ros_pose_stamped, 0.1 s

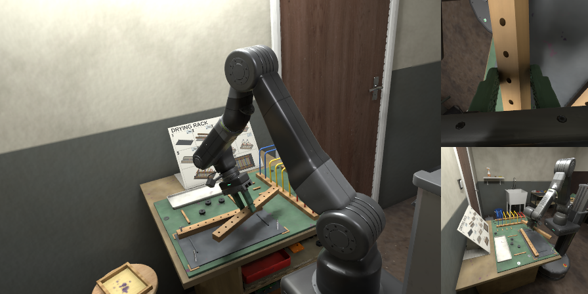R 431 72 99, -44 -20 -88, 80 36 -48, 35. Base. Camera -362 469 690, 86 -35 -37, -41 -91 -10
pose: {position: {x: 0.4313, y: 0.0721, z: 0.0995}, orientation: {x: -0.526, y: -0.813, z: 0.211, w: 0.132}}
gripper: {position: 0.0351}
base: {forward: 0.0000, left: 0.0000, turn_left: 0.000}

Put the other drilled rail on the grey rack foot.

pose: {position: {x: 0.3999, y: 0.1233, z: 0.0974}, orientation: {x: -0.635, y: -0.717, z: 0.212, w: 0.192}}
gripper: {position: 0.0253}
base: {forward: 0.0001, left: 0.0000, turn_left: 0.000}
